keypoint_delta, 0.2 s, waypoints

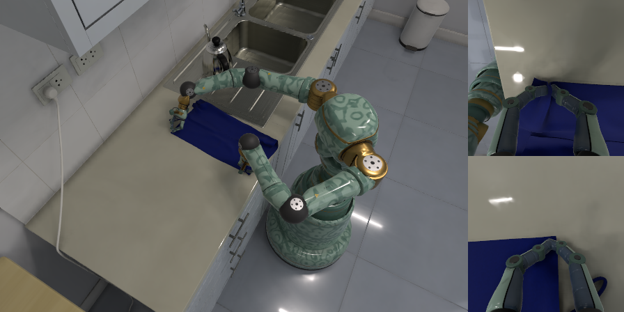R -239 1010 781, -37 74 -56, -83 0 55, 0, tips 0 2 93, 0 4 97. L 45 1011 598, 0 100 0, -87 0 49, 0, tips 0 7 93, 0 -2 91. Camera 1869, 0 84 55, 100 0 0

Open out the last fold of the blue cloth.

R500498500500501501500501501t500527470i500462441 L500499500501501500501501500t500471474i500531464
